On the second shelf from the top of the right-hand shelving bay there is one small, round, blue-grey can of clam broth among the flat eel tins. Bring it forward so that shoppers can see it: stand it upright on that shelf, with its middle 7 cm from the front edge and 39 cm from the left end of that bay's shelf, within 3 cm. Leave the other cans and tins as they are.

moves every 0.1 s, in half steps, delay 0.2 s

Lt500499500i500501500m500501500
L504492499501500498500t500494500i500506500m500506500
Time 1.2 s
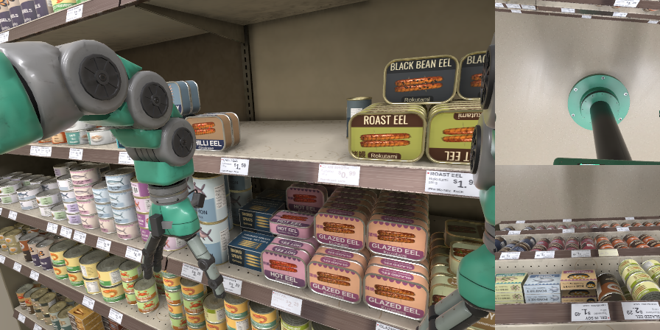C515 R557577307500600500413500549126t500425646i512574647m488574647e524501254 L464577359500600500587500451126t500575645i512426647m488426647e433501305

L510480500507502494500t500488500i500512500m500512500
L523458500514504490500t500488500i500512500m500512500
L533438500521508484500t500490500i500511500m500511500
L541420500526510479500t500493500i500511500m500511500
L545412499527510477500t500495500i500511500m500511500
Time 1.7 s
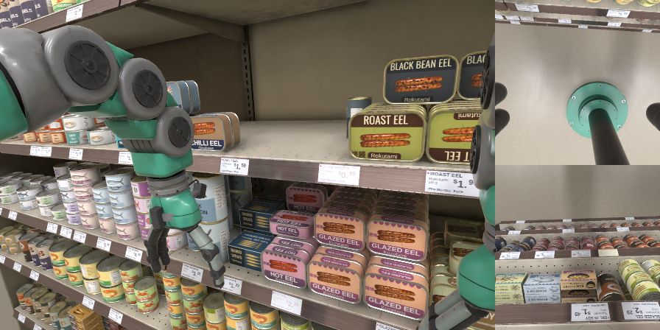C515 R557577307500600500413500549126t500425646i512574647m488574647e524501254 L469569360507599509586499448105t500562646i512440647m488440647e432498299

L549410500529510474500t500495500i500511500m500511500
L551408499531510474500t500494500i500511500m500511500
L549408498531510474500t500493500i500510500m500510500
L549408500529510474500t500492500i500505500m500505500
L549410500529510474500t500491500i500504500m500504500
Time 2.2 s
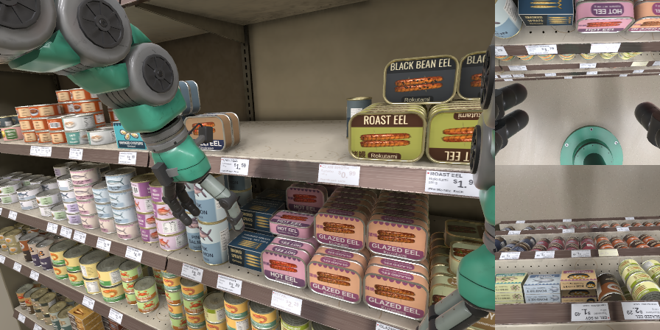C515 R557577307500600500413500549126t500425646i512574647m488574647e524501254 L480548360527592529580495441082t500554646i512454647m488454647e427492289

L549410500531512474500t500491500
L549408500532512473500t500499500i500504500m500504500
L550408502531510474500i500501500m500501500
L556412509529510474500t500498500
L565418521529510474500t500493499i500504499m500504499
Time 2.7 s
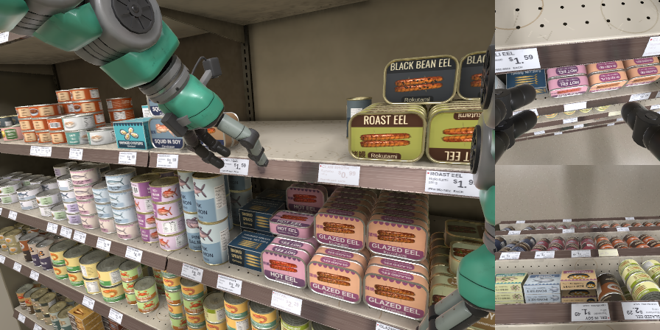C515 R557577307500600500413500549126t500425646i512574647m488574647e524501254 L494523361549573548573495432067t500545646i512460647m488460647e423489279

L573432535527510477500t500498500i500499500m500499500
L581446550526508479500t500498500i500501500m500501500
L583460562520506481500t500501500i500497500m500497500
L586472571516504484500i500498500m500498500
L584484574514504488500
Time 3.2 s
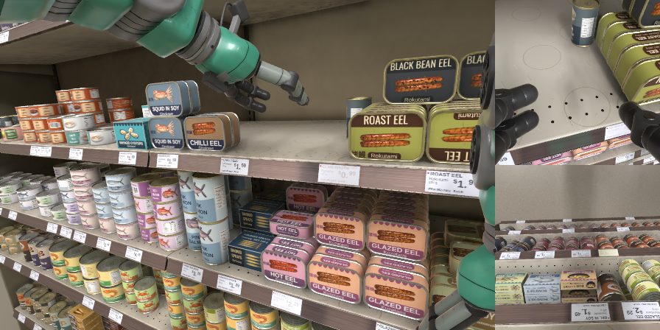C515 R557577307500600500413500549126t500425646i512574647m488574647e524501254 L512504369565551557567498425063t500542646i512461647m488461647e427489282

L577484569514504488500
L562490557510502489500
L543492541508502492500
L526496522
L511500512
